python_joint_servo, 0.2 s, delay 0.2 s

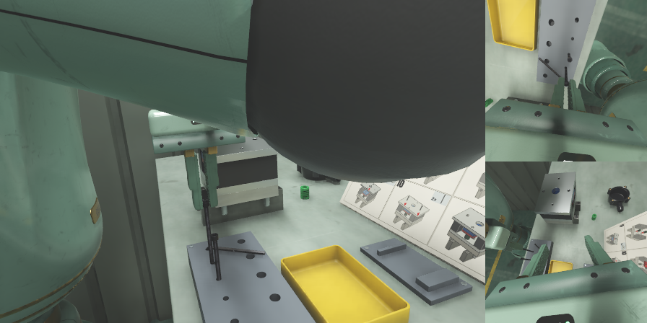R joints 77 36 -53 84 -106 112 82, 511 -116 248, -23 67 -70, 95 32 0, 70. L joints 99 -8 -97 100 120 -99 49, 313 -113 136, 0 0 -100, -100 0 0, 9. Torso joints 305. Base. Camera 265 -479 287, 26 92 -27, 95 -29 -7
right.servo_j([1.337, 0.623, -0.917, 1.468, -1.850, 1.949, 1.434])
right.gripper.move(0.070)
left.servo_j([1.722, -0.148, -1.700, 1.747, 2.086, -1.735, 0.860])
left.gripper.move(0.009)
torso.move(0.305)
base.move(0.000, 0.000, 0.000)

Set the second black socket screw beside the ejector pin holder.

left.servo_j([1.693, -0.150, -1.720, 1.739, 2.049, -1.720, 0.851])
left.gripper.move(0.000)
